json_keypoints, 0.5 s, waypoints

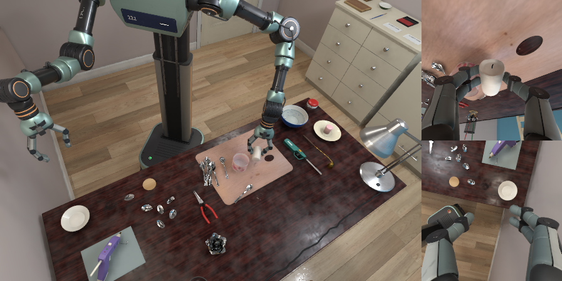R 671 -147 1063, 17 30 -94, 87 -50 0, 62, tips 0 -40 146, 12 39 146, -12 39 146. L 292 561 826, 32 -3 -95, -4 100 -5, 34, tips 0 26 145, 12 -25 146, -12 -26 146. Camera 1046 450 1830, -60 -10 -80, -25 97 7
{"right": {"points": [650.7, -182.2, 1175.7, 635.8, -126.0, 1063.0, 706.9, -167.1, 1063.0], "thumb": [0.0, -40.3, 145.7], "index": [11.5, 38.8, 146.4], "middle": [-11.5, 38.8, 146.4]}, "left": {"points": [254.1, 564.8, 939.8, 291.0, 588.0, 824.8, 293.1, 534.2, 827.2], "thumb": [0.0, 25.5, 145.0], "index": [11.5, -25.3, 146.2], "middle": [-11.5, -25.5, 146.1]}}

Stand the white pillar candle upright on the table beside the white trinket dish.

{"right": {"points": [650.8, -182.4, 1175.3, 635.9, -126.2, 1062.5, 707.1, -167.3, 1062.6], "thumb": [0.0, -40.1, 144.9], "index": [11.5, 39.2, 146.4], "middle": [-11.5, 39.2, 146.4]}, "left": {"points": [332.0, 566.5, 991.6, 352.5, 565.4, 871.7, 362.7, 528.2, 880.3], "thumb": [0.0, 13.6, 141.7], "index": [11.5, -15.9, 144.0], "middle": [-11.5, -16.1, 143.9]}}
